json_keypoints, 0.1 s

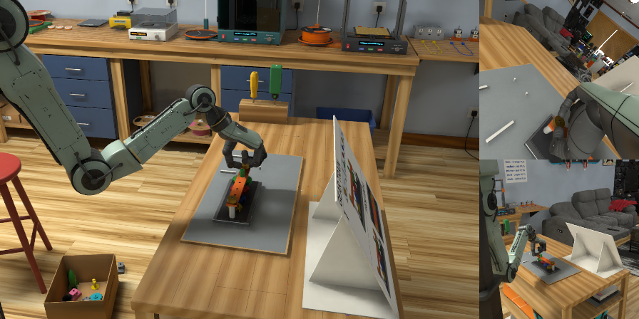R 644 -65 73, 1 -1 -100, 89 -45 1, 9, tips 20 36 129, 25 75 131, 8 54 84, -13 51 74. Base. Camera -8 -1076 740, 47 75 -47, 85 -52 1
{"arm": {"points": [643.2, -63.6, 193.3, 631.5, -58.5, 73.1, 657.1, -71.6, 73.5], "thumb": [20.3, 36.3, 129.4], "index": [25.5, 74.7, 131.2], "middle": [8.3, 53.8, 83.5], "ring": [-13.4, 50.8, 73.8]}, "base": [0.0, 0.0, 0.000]}

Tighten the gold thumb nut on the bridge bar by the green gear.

{"arm": {"points": [643.7, -63.4, 192.9, 632.7, -58.8, 72.7, 656.6, -71.0, 73.1], "thumb": [24.3, 35.3, 128.4], "index": [23.5, 74.7, 130.2], "middle": [8.3, 53.8, 83.2], "ring": [-13.4, 50.8, 73.1]}}
